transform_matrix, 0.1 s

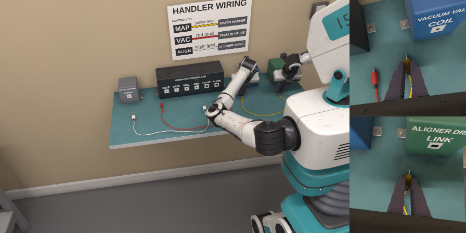R 592 -127 866, 42 -9 -91, -21 -98 0, 12. L 636 74 866, 42 -9 -91, -20 -98 0, 12. Base. Camera -553 634 1823, 75 -12 -65, -23 -97 -9
right matrix: 0.886 -0.206 0.415 0.592 -0.187 -0.979 -0.087 -0.127 0.424 -0.001 -0.906 0.866; gripper: 0.012
left matrix: 0.887 -0.202 0.416 0.636 -0.182 -0.979 -0.087 0.074 0.425 0.002 -0.905 0.866; gripper: 0.012
base: 0.000 0.000 0.000

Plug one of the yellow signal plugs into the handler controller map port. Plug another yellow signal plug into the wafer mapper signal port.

right matrix: 0.887 -0.207 0.413 0.593 -0.189 -0.978 -0.085 -0.127 0.422 -0.003 -0.907 0.865; gripper: 0.000
left matrix: 0.887 -0.202 0.416 0.636 -0.182 -0.979 -0.087 0.073 0.425 0.001 -0.905 0.864; gripper: 0.001
